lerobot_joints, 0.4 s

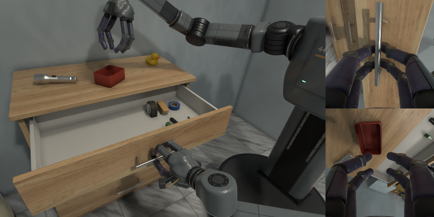R joints 67 67 -29 69 -109 108 48, 649 -557 317, 25 7 -97, -56 82 -8, 34, tips 22 -27 176, 22 26 176, -22 26 176, -22 -26 176. L joints 55 27 -82 75 -40 35 -90, 635 -193 42, 6 -94 -34, 2 -34 94, 0, tips 22 8 175, 22 -5 174, -22 -6 174, -22 6 174. Torso joints 430. Camera 896 204 539, -46 -70 -54, -85 52 6
{"right_j1.pos": 66.9, "right_j2.pos": 66.8, "right_j3.pos": -29.1, "right_j4.pos": 68.8, "right_j5.pos": -108.8, "right_j6.pos": 108.4, "right_j7.pos": 47.8, "right_grip.pos": 22, "right_thumb_x.pos": 22.1, "right_thumb_y.pos": -26.6, "right_thumb_z.pos": 176.0, "right_index_x.pos": 22.1, "right_index_y.pos": 26.4, "right_index_z.pos": 176.3, "right_middle_x.pos": -22.1, "right_middle_y.pos": 26.4, "right_middle_z.pos": 175.5, "right_ring_x.pos": -22.1, "right_ring_y.pos": -26.3, "right_ring_z.pos": 176.0, "left_j1.pos": 54.7, "left_j2.pos": 27.4, "left_j3.pos": -82.5, "left_j4.pos": 75.5, "left_j5.pos": -40.3, "left_j6.pos": 34.6, "left_j7.pos": -89.6, "left_grip.pos": 0, "left_thumb_x.pos": 22.0, "left_thumb_y.pos": 7.8, "left_thumb_z.pos": 174.9, "left_index_x.pos": 22.1, "left_index_y.pos": -4.8, "left_index_z.pos": 173.8, "left_middle_x.pos": -22.1, "left_middle_y.pos": -6.2, "left_middle_z.pos": 173.7, "left_ring_x.pos": -22.1, "left_ring_y.pos": 6.3, "left_ring_z.pos": 174.1, "t1.pos": 430.0}

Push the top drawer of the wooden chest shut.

{"right_j1.pos": 67.0, "right_j2.pos": 66.8, "right_j3.pos": -29.2, "right_j4.pos": 68.4, "right_j5.pos": -108.9, "right_j6.pos": 108.4, "right_j7.pos": 47.6, "right_grip.pos": 23, "right_thumb_x.pos": 22.1, "right_thumb_y.pos": -27.0, "right_thumb_z.pos": 175.6, "right_index_x.pos": 22.1, "right_index_y.pos": 26.3, "right_index_z.pos": 176.3, "right_middle_x.pos": -22.1, "right_middle_y.pos": 26.6, "right_middle_z.pos": 175.5, "right_ring_x.pos": -22.1, "right_ring_y.pos": -27.0, "right_ring_z.pos": 176.2, "left_j1.pos": 57.4, "left_j2.pos": 15.9, "left_j3.pos": -86.0, "left_j4.pos": 67.6, "left_j5.pos": -39.7, "left_j6.pos": 30.3, "left_j7.pos": -88.1, "left_grip.pos": 0, "left_thumb_x.pos": 22.2, "left_thumb_y.pos": -12.2, "left_thumb_z.pos": 164.3, "left_index_x.pos": 22.1, "left_index_y.pos": 20.3, "left_index_z.pos": 158.5, "left_middle_x.pos": -22.1, "left_middle_y.pos": 20.2, "left_middle_z.pos": 159.1, "left_ring_x.pos": -22.1, "left_ring_y.pos": -21.6, "left_ring_z.pos": 158.3, "t1.pos": 429.5}
